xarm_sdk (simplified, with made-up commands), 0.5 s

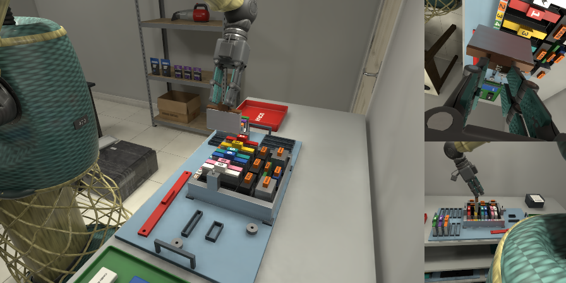R 643 37 1119, -9 -49 -87, 98 -19 0, 29. Base. Camera 784 -606 1372, -22 83 -51, 97 25 -1
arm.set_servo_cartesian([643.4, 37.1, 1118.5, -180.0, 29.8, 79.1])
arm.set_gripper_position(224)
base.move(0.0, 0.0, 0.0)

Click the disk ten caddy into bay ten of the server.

arm.set_servo_cartesian([657.3, -72.4, 1117.0, -179.9, 29.8, 79.0])
arm.set_gripper_position(0)
